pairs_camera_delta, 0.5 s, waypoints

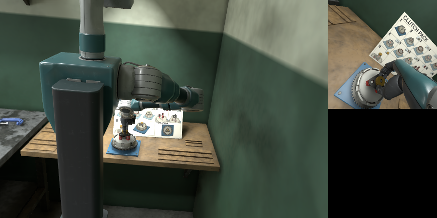R -211 116 1385, -8 92 38, -6 -38 92, 23, tips 14 28 124, 24 66 125, 6 66 124, -10 43 56, -22 41 51. Base. Camera 757, 9 -92 -38

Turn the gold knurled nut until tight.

position x=-1 y=-1 z=+1 rotation rx=-4.4 ry=+54.7 rz=+22.3 grip=-15 thumb thumb_x=+1 thumb_y=+14 thumb_z=-4 index index_x=-1 index_y=-7 index_z=-2 middle middle_x=+0 middle_y=-6 middle_z=-2 ring ring_x=+0 ring_y=+0 ring_z=+0 little little_x=+1 little_y=-1 little_z=+1 | base forward=+0 left=+0 turn_left=+0.0
